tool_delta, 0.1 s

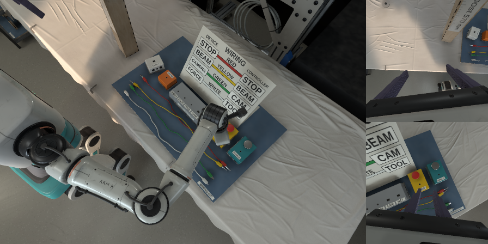R 165 805 243, 27 96 4, 16 -1 -99, 38. L -634 612 739, 16 96 24, 83 0 -56, 128. Base. Camera 976, 0 93 36, 100 0 0

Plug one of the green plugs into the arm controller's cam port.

R486517493496507515500 L500500500 B500500500
